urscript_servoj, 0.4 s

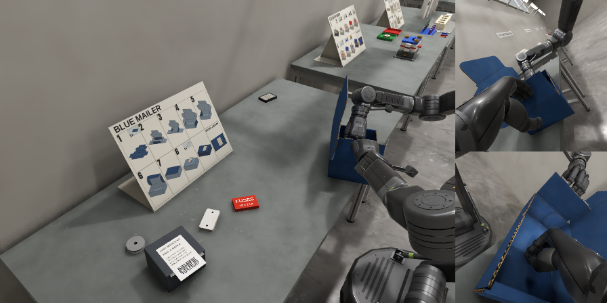R joints 43 28 -45 93 85 -84 -64, 409 -66 797, -3 10 -99, -30 95 10, 0, tips 14 45 123, 22 50 125, 5 49 125, -13 51 122, -28 89 109. L joints 85 75 -110 132 127 -9 -61, 335 117 898, 17 -46 -87, -31 81 -49, 53, tips 15 -12 125, 21 -81 125, 3 -81 125, -12 -82 122, -28 -84 109. Torso joints 267. Base. Camera 198 1049 1550, 48 -64 -60, -79 -61 1
servoj([0.7507, 0.4939, -0.7842, 1.6168, 1.4882, -1.4609, -1.1128]) # right
rq_move(255) # right
set_thumb([0.014, 0.045, 0.123]) # right
set_index([0.022, 0.050, 0.125]) # right
set_middle([0.005, 0.049, 0.125]) # right
set_ring([-0.013, 0.051, 0.122]) # right
set_little([-0.028, 0.089, 0.109]) # right
servoj([1.4885, 1.3055, -1.9244, 2.2979, 2.2193, -0.1588, -1.0691]) # left
rq_move(113) # left
set_thumb([0.015, -0.012, 0.125]) # left
set_index([0.021, -0.081, 0.125]) # left
set_middle([0.003, -0.081, 0.125]) # left
set_ring([-0.012, -0.082, 0.122]) # left
set_little([-0.028, -0.084, 0.109]) # left
set_torso([0.267])
set_base([0.000, 0.000, 0.0000])

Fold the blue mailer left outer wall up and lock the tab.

servoj([0.7424, 0.4906, -0.7899, 1.6064, 1.4840, -1.4553, -1.1213]) # right
set_thumb([0.018, 0.068, 0.111]) # right
set_index([0.020, 0.036, 0.118]) # right
set_middle([0.005, 0.042, 0.122]) # right
set_little([-0.027, 0.089, 0.109]) # right
servoj([1.3591, 1.2332, -1.8340, 2.2636, 2.2562, -0.0998, -1.1375]) # left
rq_move(110) # left
set_thumb([0.015, -0.012, 0.124]) # left
set_index([0.021, -0.082, 0.125]) # left
set_middle([0.004, -0.083, 0.125]) # left
set_ring([-0.012, -0.083, 0.122]) # left
set_base([0.000, 0.000, 0.0003])
